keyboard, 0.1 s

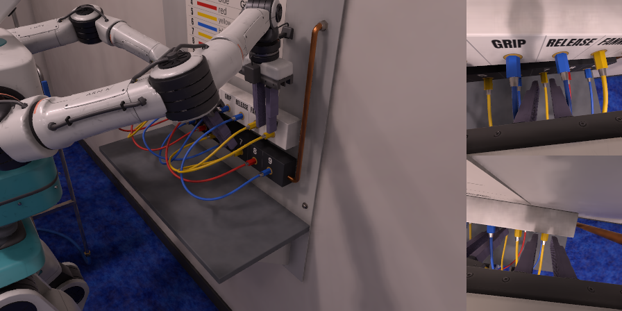R 82 421 820, 8 99 6, 61 0 -79, 26. L -8 527 914, 50 86 6, 58 -28 -77, 22. Camera 687, 0 53 85, 100 -1 0

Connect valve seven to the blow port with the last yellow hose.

R> a4 r10 s5 i1 z5 L> a9 r13 s1
